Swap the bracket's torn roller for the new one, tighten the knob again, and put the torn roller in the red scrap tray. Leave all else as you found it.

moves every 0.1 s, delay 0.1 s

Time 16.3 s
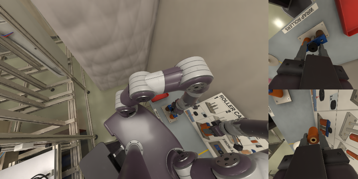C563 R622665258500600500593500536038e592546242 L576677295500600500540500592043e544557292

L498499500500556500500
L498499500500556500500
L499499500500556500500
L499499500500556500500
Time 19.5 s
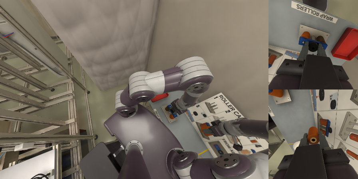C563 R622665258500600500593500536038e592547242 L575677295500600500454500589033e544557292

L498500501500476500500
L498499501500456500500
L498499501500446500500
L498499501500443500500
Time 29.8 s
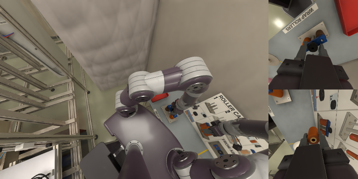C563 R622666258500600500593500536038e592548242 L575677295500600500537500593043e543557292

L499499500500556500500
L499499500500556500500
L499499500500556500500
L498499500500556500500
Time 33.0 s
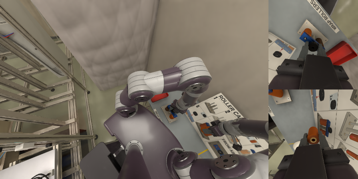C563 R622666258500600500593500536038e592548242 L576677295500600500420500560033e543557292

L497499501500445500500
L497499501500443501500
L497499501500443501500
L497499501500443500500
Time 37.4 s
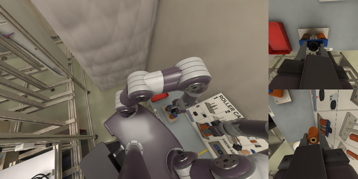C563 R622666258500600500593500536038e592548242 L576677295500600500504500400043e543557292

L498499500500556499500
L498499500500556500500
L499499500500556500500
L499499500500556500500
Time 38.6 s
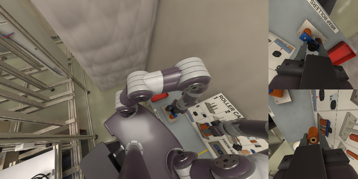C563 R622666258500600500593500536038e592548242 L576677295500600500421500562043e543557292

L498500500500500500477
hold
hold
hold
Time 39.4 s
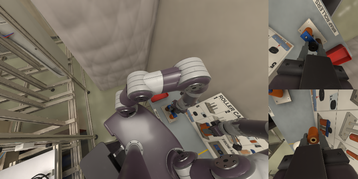C563 R622666258500600500593500536038e592548242 L576677295500600500409500542033e542557292

L497499500499443500500
L497499500500443500500
L497499500500443501500
L497499500499443500500
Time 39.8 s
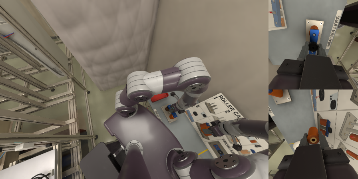C563 R622666258500600500593500536038e592548242 L576677295500600500407500462033e542557292

L497499500499443500500
L497499501499443501500
L498499501500443501500
L498499501499443501500
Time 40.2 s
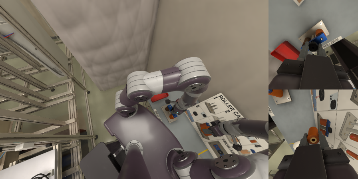C563 R622666258500600500593500536038e592548242 L576677295500600500466500406033e542557292

L498499501499443500500
L498499501499443500500
L498499501499444500500
L498499501499444500500
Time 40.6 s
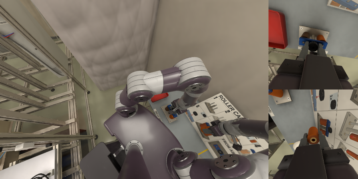C563 R622666258500600500593500536038e592548242 L576677295500600500547500412033e542557292

L498499501499443500500
L498499501499443500500
L497499501500444500500
L497499501500443500500
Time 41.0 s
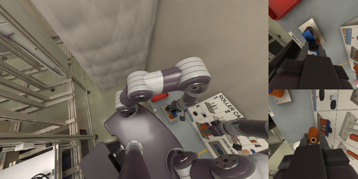C563 R622666258500600500593500536038e592548242 L576677295500600500597500475033e543557292

L497499501500443500500
L497499501500444500500
L497498501500444500500
L497498501500443500500
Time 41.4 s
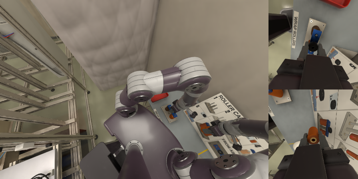C563 R622666258500600500593500536038e592548242 L576677295500600500583500555033e542557292

L497497501500447500500
L497498501500467500500
L497499501500488501500
hold
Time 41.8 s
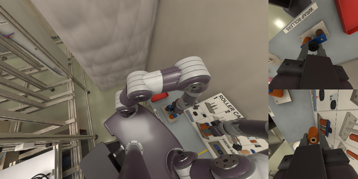C563 R622666258500600500593500536038e592548242 L576676295501600500537500593033e542557292

hold
L498487501501501500500
L500475504501504500500
L508476515500513500500
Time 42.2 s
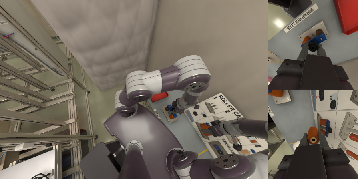C563 R622666258500600500593500536038e592548242 L575673295500600500537500593033e541556292

L519485526500522500500
L528494536500530500500
L533500542500536499500
L535503545500538499500
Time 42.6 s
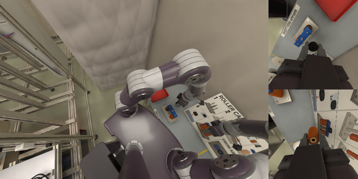C563 R622666258500600500593500536038e592548242 L585668307499600499567501574033e542555298

L533505544501538499500
L530515540501535498500
L526527535501530498500
L517541523501519499500
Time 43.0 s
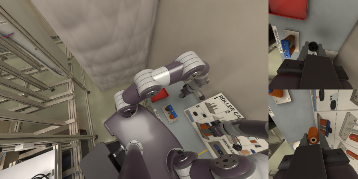C563 R622666258500600500593500536038e592548242 L599673325499600499596501530033e550565308

L508549510501509499500
L502550503
L499544500
L498533499
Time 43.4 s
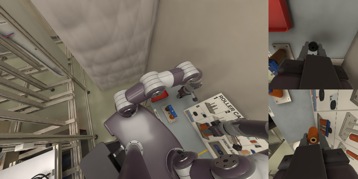C563 R622666258500600500593500536038e592548241 L602693329499600499599501517033e557583313

L498522499
L499511500
hold
hold
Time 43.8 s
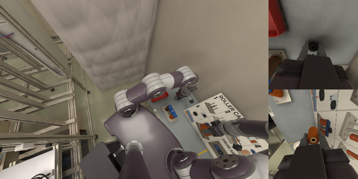C563 R622666258500600500593500536038e592548241 L602701329500600500599500517033e559591313

L499500499500500500519
hold
hold
hold
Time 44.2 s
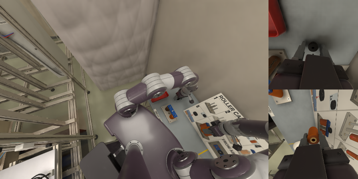C563 R622666258500600500593500536038e592548241 L602701329499600500599501517052e559591313

L498497500
L498486500
L499472500
L499457500
L497448498
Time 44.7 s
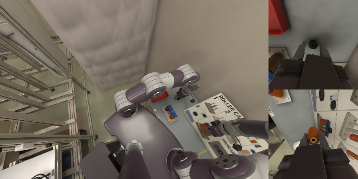C563 R622666258500600500593500536038e592548241 L602696329500600500599500517052e558586313

L492446492500499500500
L486451484500497500500
L476467471500495501500
L468483460499493501500
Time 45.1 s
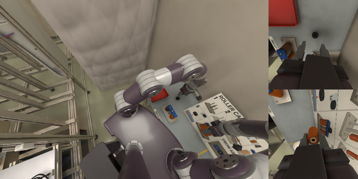C563 R622666258500600500593500536038e592548241 L600674326501600500598499519052e551568309

L464493455499493501500
L463497455499492501500
Re499500500 L463500456499492501500e488482477
L466503459500493501500
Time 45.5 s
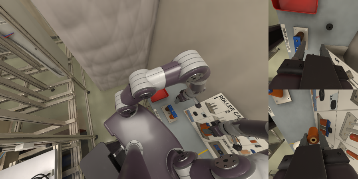C563 R622666258500600500593500536038e592548242 L586670309501600500596499529052e543557299

L475514469500495501500
L484525482
L492528492
L497523498
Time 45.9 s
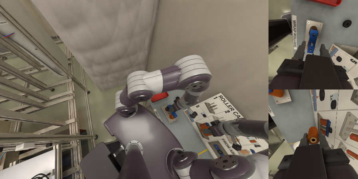C563 R622666258500600500593500536038e592548242 L576676296500600501593500536052e543557293

L499513500
hold
hold
L498499499500499500463
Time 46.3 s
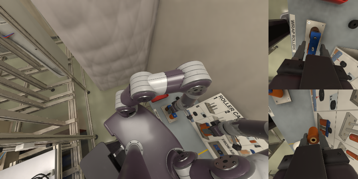C563 R622666258500600500593500536038e592548241 L575683295500600500593500536052e546561292

hold
hold
L498499500
hold
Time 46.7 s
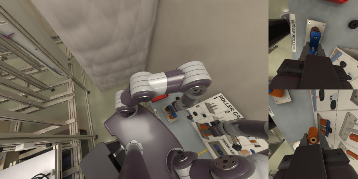C563 R622666258500600500593500536038e592548242 L576682295500600500593500537028e546561292

hold
L498487500
L498475501
L501468503
L505468506
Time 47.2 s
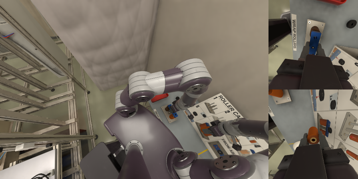C563 R622666258500600500593500536038e592548242 L575678295500600500593500537028e543558292

L516479516
L528492526
L534503532
L535509533500500499500
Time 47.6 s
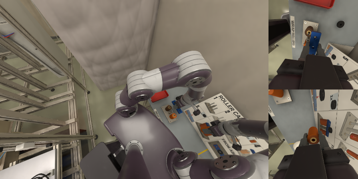C563 R622666258500600500593500536038e592548242 L583669302499600500593501537028e543555296

L527522527
L518534518
L508544508
L502548503
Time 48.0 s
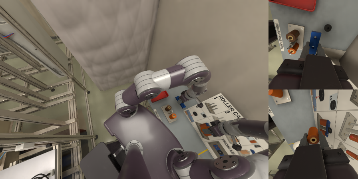C563 R622666258500600500593500536038e592548241 L594678312499600499593501537028e551567302

L499546500
L499538500
L499528500
L499519500
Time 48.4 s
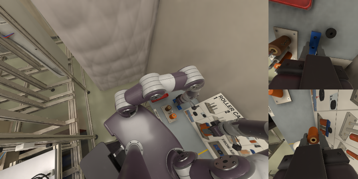C563 R622666258500600500593500536038e592548241 L595697313499600500593501537028e558581304

L498510499
hold
hold
L498500500500500500526
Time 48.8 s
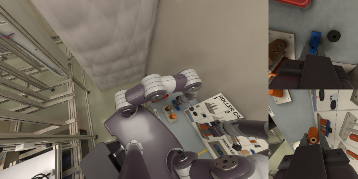C563 R622666258500600500593500536038e592548241 L595702313500600500593500537028e559585304

hold
hold
hold
L499493499
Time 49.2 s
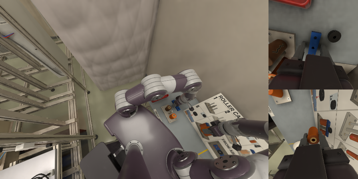C563 R622666258500600500593500536038e592548241 L595703313500600500593500537054e559585304

L499480499
L499465500
L498454500
L494449498
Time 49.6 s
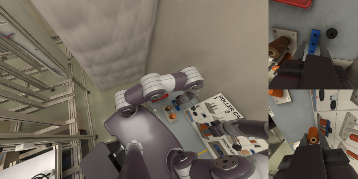C563 R622666258500600500593500536038e592548241 L595695313500600500593500537054e557579304

L486449495
L474459490500500500504
L461475484
L455493481
